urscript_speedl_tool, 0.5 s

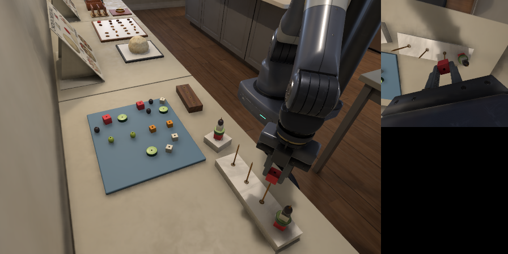R 217 438 338, 0 100 1, 81 0 -58, 26. Base. Camera 590, 3 66 75, 100 -5 0

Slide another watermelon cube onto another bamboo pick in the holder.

speedl(in_tool([-0.002, 0.002, 0.012, 0.00, 0.00, 0.00]), a=5)
rq_move(202)
set_base([0.000, 0.000, 0.000])
